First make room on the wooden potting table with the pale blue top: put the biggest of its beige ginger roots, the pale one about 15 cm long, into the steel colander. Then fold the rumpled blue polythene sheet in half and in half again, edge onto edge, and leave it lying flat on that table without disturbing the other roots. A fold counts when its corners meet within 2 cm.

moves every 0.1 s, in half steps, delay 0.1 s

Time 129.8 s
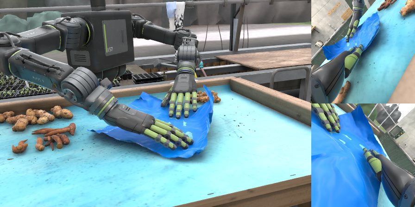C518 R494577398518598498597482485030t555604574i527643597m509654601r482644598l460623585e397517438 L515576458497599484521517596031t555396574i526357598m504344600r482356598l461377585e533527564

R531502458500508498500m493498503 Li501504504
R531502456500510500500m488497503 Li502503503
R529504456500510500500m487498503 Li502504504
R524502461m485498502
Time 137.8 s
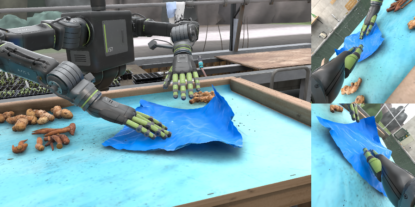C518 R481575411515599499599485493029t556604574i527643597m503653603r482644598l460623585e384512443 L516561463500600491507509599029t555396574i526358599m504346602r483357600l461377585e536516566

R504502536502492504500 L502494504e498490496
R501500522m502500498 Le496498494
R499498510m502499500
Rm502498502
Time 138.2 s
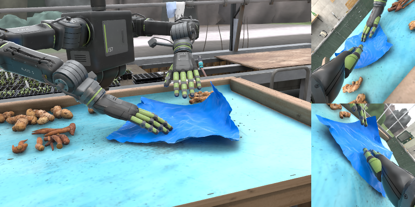C518 R481576417514599500599486497030t556604574i527643597m504654599r482644598l460623585e383511443 L516560464500600492506508599029t555396574i526358599m504346602r483357600l461377585e537514566

hold
Rm501498503
hold
Rm501498504
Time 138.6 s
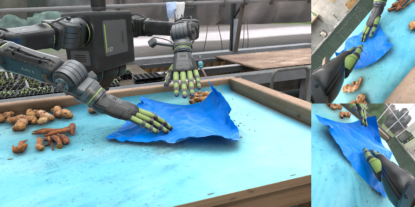C518 R481576417514599500599486497030t556604574i527643597m505654600r482645598l460623585e383511443 L516560464500600492506508599029t555396574i526358599m504346602r483357600l461377585e537514566

Rm501497505
hold
hold
Rm500496504
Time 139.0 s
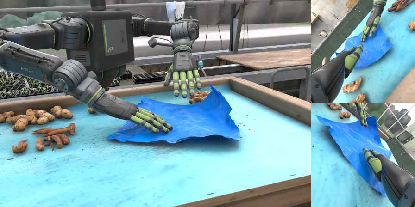C518 R481575417514599500599486497030t556604574i527643597m505654601r482645598l460623585e383511443 L516560464500600492506508599029t555396574i526358599m504346602r483357600l461377585e537514566

hold
hold
hold
Rm500496504
Rm499496504
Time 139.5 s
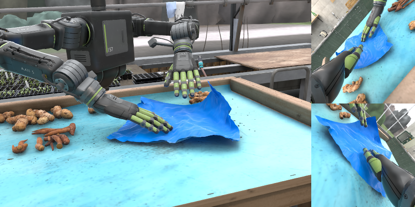C518 R481575417514599500599486497030t556604574i527643597m505654601r482645598l460623585e383511443 L516560464500600492506508599029t555396574i526358599m504346602r483357600l461377585e537514566

hold
hold
Rm500496505
hold
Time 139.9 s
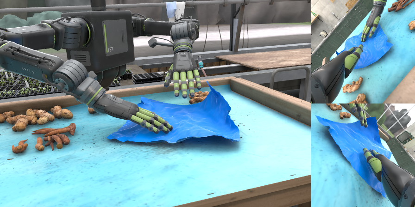C518 R481575417514599500599486497029t556604574i527643597m504654601r482645598l460623585e383511443 L516560464500600492506508599029t555396574i526358599m504346602r483357600l461377585e537514566

hold
hold
hold
Ri499498503m499496505r501498502
hold
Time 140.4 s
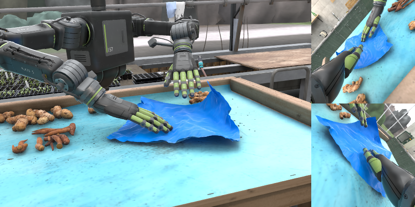C518 R481575417515599500599485497029t556604574i527643597m505654602r482644598l460623585e383511443 L516560464500600492506508599029t555396574i526358599m504346602r483357600l461377585e537514566

hold
hold
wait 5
L492506502500498500500
R498504502 L484516499500496500500
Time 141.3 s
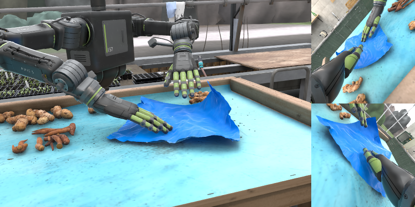C518 R481575417515599500599485497028t556604574i526641599m504654602r483643600l460623585e383511443 L516560464500600492506508599029t555396574i526358599m504346602r483357600l461377585e537514566

L476528497502496500500
L476536497502496500500
L486538499
R500502502 L502536500500498500500
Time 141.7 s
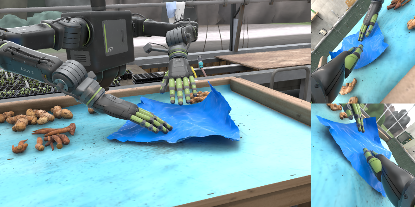C518 R481575417515599500599485497029t556604574i526641599m504654602r483643600l460623585e383511443 L512566463500600493503507600029t555396574i526358599m504346602r483357600l461377585e535517564

L520522495500498500500
L533510492502496500500
L541498492502496500500
L543496492502494500500
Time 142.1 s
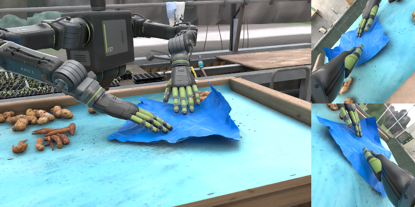C518 R481575417515599500599485497029t556604574i526641599m504654602r483643600l460623585e383511443 L516571461500600494501506600029t555396574i526358599m504346602r483357600l461377585e534520563

L545494493504494500500e493488490
L543494492504494500500
L544492495504492498500
L544494501504492498500
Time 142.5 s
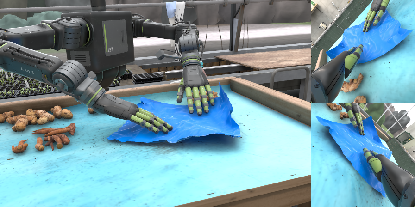C518 R481575417515599500599485497029t556604574i526641599m504654602r483643600l460623585e383511443 L525571460500600496497504600029t555396574i526358599m504346602r483357600l461377585e533519561

L546492505504494500500
L546492509506494500500
L544490509506494500500
L542490508506494500500
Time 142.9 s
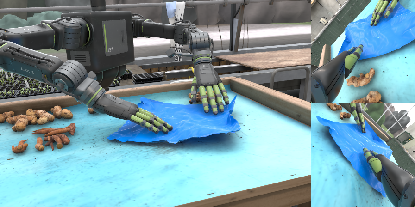C518 R481575417515599500599485497029t556604574i526641599m504654602r483643600l460623585e383511443 L535570460500600500492500600029t555396574i526358599m504346602r483357600l461377585e532518560

L541492510504492500500
L539494512504492500500
L533496512
L523496509502496498500
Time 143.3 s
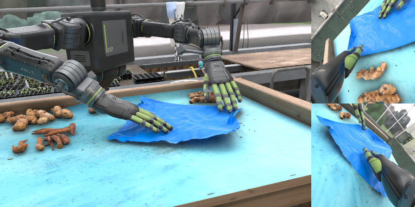C518 R481575417515599500599485497029t556604574i526641599m504654602r483643600l460623585e383511443 L544569462499600504487496599029t555396574i526358599m504346602r483357600l461377585e531517559

L514498507
L504496504
hold
hold
L500488502
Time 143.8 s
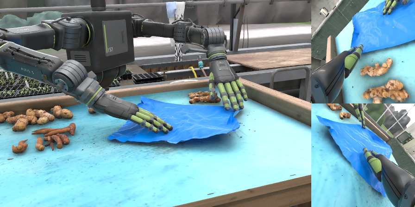C518 R481575417515599500599485497029t556604574i526641599m504654602r483643600l460623585e383511443 L547568463499600505485495599029t555396574i526358599m504346602r483357600l461377585e531517559

L500474502
R501502510 L498454502
R503500516 L492444502
R505490516 L472458502496498500500e509472511
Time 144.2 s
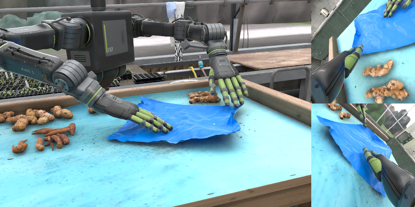C518 R482575417515599500599485497029t556604574i526641599m503654602r483643600l460623585e383511443 L547563463500600505485495599029t555396574i526358599m504346602r483357600l461377585e532514559

R505476510 L450482501490496499500
R504458502500500502500 L440498502488496499500
R504440494 L436502500488496499500
R509434490 L436506500490494497500
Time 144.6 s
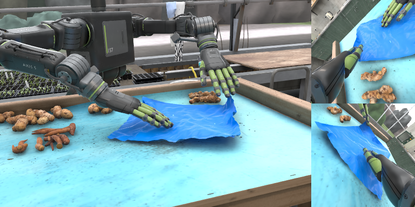C518 R483571419514599500599486497027t556604574i526641600m503650606r483643600l460623585e382511443 L538558462500600500483500598029t555396574i526358599m504346602r483357600l461377585e535511563

R521438489500502502500 L434506500490494497500
R549452493502506506500e547502477 L434506500488496499500
R574466494502510508500e574504468 L436506498488496499500
R590472497502510508500e586504469 L440508492490496499500
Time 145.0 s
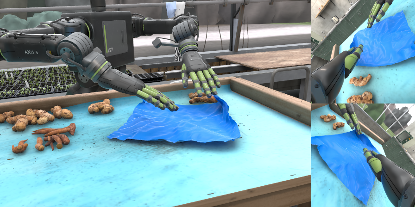C518 R488559416512599500599488495027t556604574i526641600m504650606r483643600l460623585e387511441 L524560461502600492479509597029t555396574i526358599m504346602r483357600l461377585e536511564

R592476499502510508500e594502473 L441512484492496500500
R592472499502512508500 L443512477492496498500e472522466
R590472499501512510500 L446512471494496498500e464538462
R590474499501512510500 L448512467494496500500e458538457
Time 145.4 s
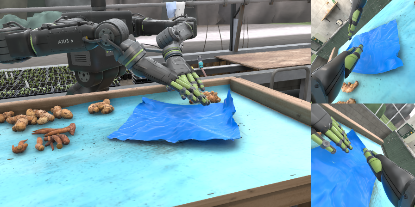C518 R507554416505600501599495487027t556604574i526641600m504650606r483643600l460623585e407511436 L512563457504599485476515596029t555396574i526358599m504346602r483357600l461377585e532513560

R592476499500510508500 L450512465494496500500e458522461
R592476499500510508500 L452514467494496498500
R590474499501510510500 L456518469494496498500
R582476501502510508500 L469530480
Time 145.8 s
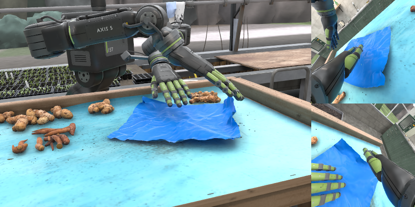C518 R527549415497600502598503479027t556604574i526641600m504650606r483643600l460623585e431509437 L502566449505598482473519594029t555396574i526358599m504346602r483357600l461377585e524519552

R570480500500508506500 L486540493e479536491
R548486501498506504500 L496536502e486538497
R530490502498504502500 L498526504e492532504
R512494503 Le494518500
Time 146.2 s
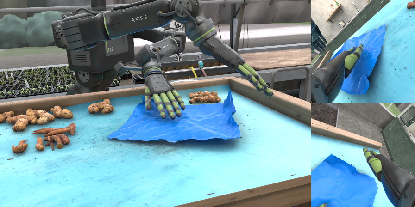C518 R542545415492600503596509473027t556604574i526641600m504650606r483643600l460623585e451505443 L498574446506598480472520594029t555396574i526358599m504346602r483357600l461377585e519525549

R502496502500500500500 L498502502
hold
hold
hold
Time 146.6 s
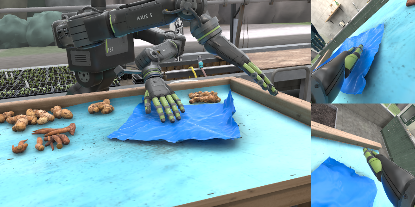C518 R544544415492600503596509472027t556604574i526641600m504650606r483643600l460623585e453505444 L498575445506598480472521594029t555396574i526358599m504346602r483357600l461377585e519528549

hold
R498498504t504497502i499498502m500498502
Rt520478514i496490510m500477515r500489509l500497502
Rt520450532i492477518m500426515r502449521l503474517
Rt495423544i491471519m502403480r505410499l512434511
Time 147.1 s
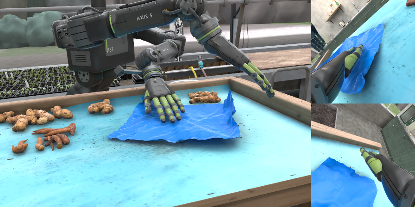C518 R544544415492600503596509472027t569592582i523635606m504633619r483634607l461620588e453505444 L498575446506598480472521594029t555396574i526358599m504346602r483357600l461377585e519528550

Rt451412536i494476513m503428451r506417459l517424480
Rt446436517m503472456r505455451l512450458
Rt459463501r502490471l509485466
Rt482485497m500500495
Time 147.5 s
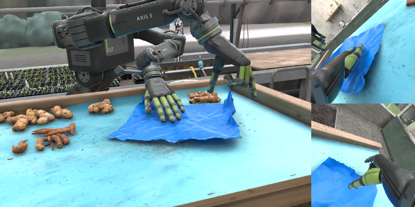C518 R544544415492600503596509472063t527498625i515607623m506544577r490540573l477539567e453505444 L498575446506598480472521594029t555396574i526358599m504346602r483357600l461377585e519528550

Rr500500495l501500496
Rt497498499
hold
hold
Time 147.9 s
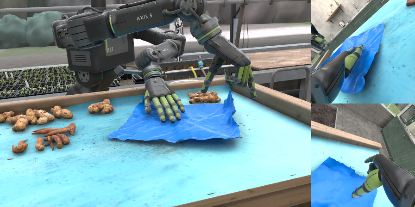C518 R544544415492600503596509472072t515488623i515606623m506544575r490540567l479539560e453505444 L498575446506598480472521594029t555396574i526358599m504346602r483357600l461377585e519528550

hold
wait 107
R501496514498500498500t500513502i499487502 L500500504
R506494528498500496500t500517502i499481502 L500504504
R511494547496500492500t500515501i500484501 L500506504
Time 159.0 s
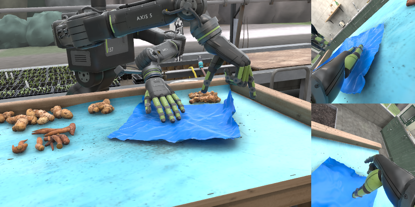C518 R544544416492600503596508472067t515491624i515602624m506544575r490540567l479539560e453505444 L498576446506598480472521594029t555396574i526358599m504346602r483357600l461377585e519528550

R514494563497500490500t500511500i500488500 L500506502
R516492571497500488500t500511500i500490500e483500491
R518494571497500488500t500506500i500495500e484498495
R514508561497500488500t500504500i500496500
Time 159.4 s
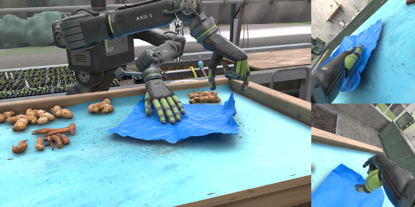C518 R547544428499600501596501472038t515510625i515582625m506544575r490540567l479539560e448505442 L498577446506598480472521594030t555396574i526358598m504346601r483357599l461377585e518528550

R509524547497500490500t500503500
R504534528498500492500
R501546516498500494500t501503500i501495500m500500499r500500499l500500499
R500544508t500501500i501500500m500499500l501500500
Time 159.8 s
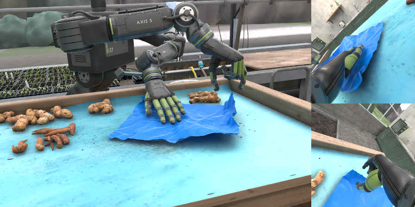C518 R549548437507600498596493472032t515515625i515578625m506544574r490540567l479539560e446508441 L498577445506598480472521594030t555396574i526358598m504346601r483357599l461377585e518529550

R498538506i500501500
R498534504500500498500
R498532504
R506530502498500498500
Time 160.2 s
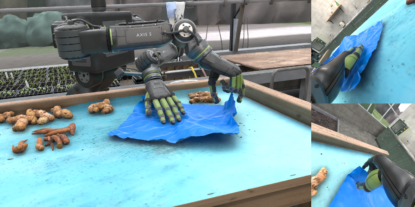C518 R549557438509600498596491472030t515516625i515578625m506543574r490540566l479539560e445512440 L498577445506598480472521594030t555396574i526358598m504346601r483356599l461377585e519529550

R514524501498500498500
R524512499498500496500
R530500498498500496500e525502512
R534496498498500494500e529498512
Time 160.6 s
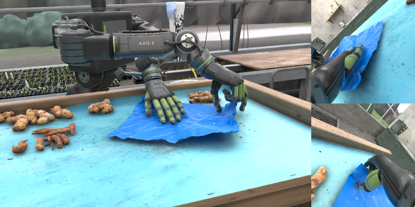C518 R552563438511599497595489472030t515516625i515578625m506543574r490540566l479539560e447515441 L498577445506598480472521594030t555396574i526358598m504346601r483356599l461377585e519529550

R536498498498500494500
R532500498498500496500
R534492496498500494500
R534496496498500494500
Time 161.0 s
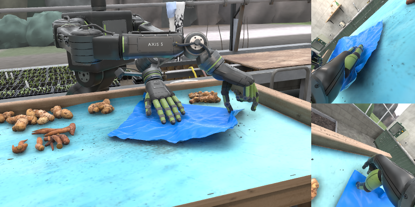C518 R560563437514599497595486473030t515516625i515578625m506543574r490540566l479539560e453515444 L498577446506598479472521594030t555396574i526357598m504345601r483356599l461377585e518529550

R532494498498500496500
R524478497
R514462497498500502500
R494446492502500506500
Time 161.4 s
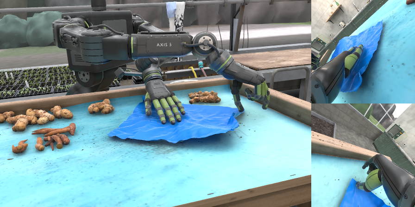C518 R567561436517598496595483473030t515516625i515578625m506543574r490540566l479539560e459516448 L498577445506598480472521594030t555396574i526357598m504345601r483356599l461377585e518529550

R477440483503500512500
R462446470505502516500
R456458463505500518500
R451480453505500516500
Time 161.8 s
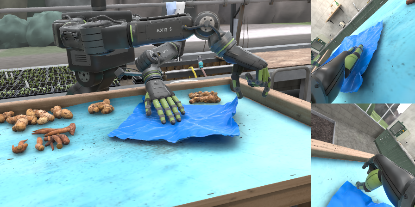C518 R563550432509600498596491472030t515516625i515578625m506543574r490540566l479539560e459510448 L498577445506598480472521594030t555396574i526357598m504345601r483356599l461377585e518529550

R447498449505500514500
R445506447505500514500e490494495
R449504451503500514500e496492498
R462500464501500510500e502496500
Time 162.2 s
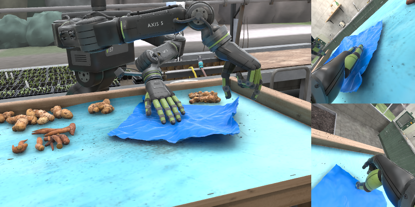C518 R552549420497600502596503472030t515516625i515578625m506543574r490540566l479539560e457508446 L498577445506598480472521594030t555396574i526358598m504345601r483356599l461377585e518529550

R475502480502500506500e502498500
R488502493502500504500
hold
R500496504
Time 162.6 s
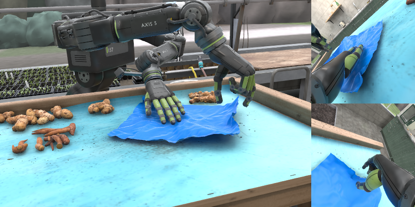C518 R546549414492600503596509472030t515516625i515578625m506543574r490540566l479539560e457507446 L498577445506598480472521594030t555396574i526358598m504345601r483356599l461377585e519529550

hold
hold
hold
hold
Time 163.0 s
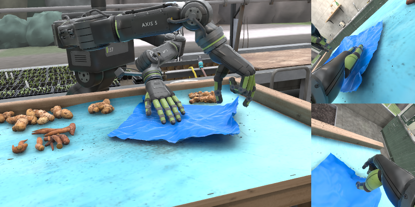C518 R546549414492600503596509472030t515516625i515578625m506543574r490540566l479539560e457507446 L498577445506598480472521594030t555396574i526358598m504345601r483356599l461377585e518529550

hold
hold
hold
hold
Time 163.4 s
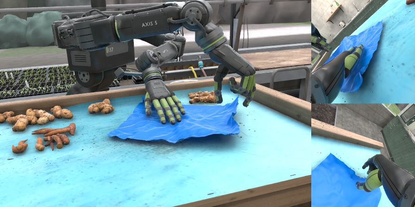C518 R546549414492600503596509472030t515516625i515578625m506543574r490540566l479539560e457507446 L498577445506598480472521594030t555396574i526358598m504345601r483356599l461377585e518529550

R498508504
R498518506
R498530508
R498536508
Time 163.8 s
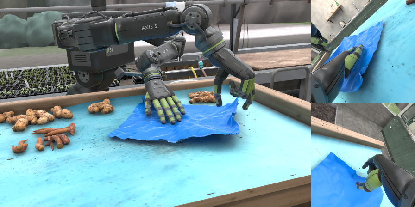C518 R546552414492600503596509472030t515516625i515578625m506543574r490540566l479539560e456508446 L498577445506598480472521594030t555396574i526358598m504345601r483356599l461377585e518529550

R498538506
R496534504
R496526504
R496518504
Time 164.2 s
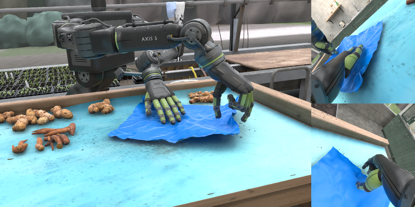C518 R546561415491600503596509472030t515516625i515578625m506543574r490540566l479539560e455512445 L498577445506598480472521594030t555396574i526358598m504345601r483356599l461377585e518529550

R498508504
hold
R500498504
hold
Rt500505500i500495500
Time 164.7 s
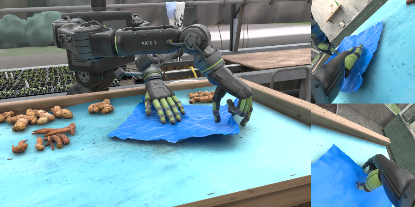C518 R546563415492600503596509472030t515516625i515578625m506543574r490540566l479539560e455513445 L498577445506598480472521594030t555396574i526358598m504345601r483356599l461377585e519529550

hold
Rt500505500i500495500
Rt500505500i500495500m500501500
Rt500505500i500495500
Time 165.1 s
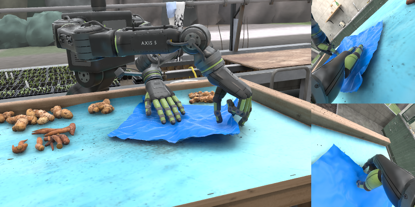C518 R546563415492600503596509472022t515521625i515573625m506543574r490540566l479539560e455513445 L498577445506598480472521594030t555396574i526358598m504345601r483356599l461377585e519529550

Rt500505500i500495500
Rt500505500i500495500
Rt500505500i500495500
Rt500506500i500495500
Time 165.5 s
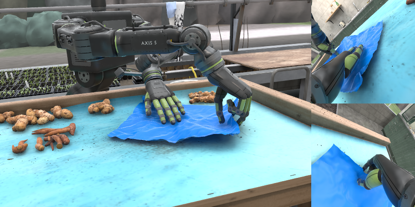C518 R546563415492600503596509472013t515527625i515566626m506544574r490540566l479539560e455513445 L498577445506598480472521594030t555396574i526358598m504345601r483356599l461377585e519529550

Rt500505500i500494500
Rt500506500i501494500
Rt500506500i501494500
Rt500506500i501494500
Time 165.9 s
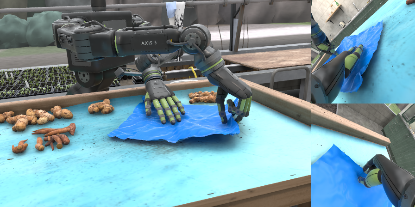C518 R546563415492600503596509472003t515534625i516559626m506544574r490540566l479539560e455513445 L498577445506598480472521594030t555396574i526358598m504345601r483356599l461377585e518529550

Rt499506500i500494500
Rt499506499i500494499
Rt500507500i501494499
Rt500507499i501494498
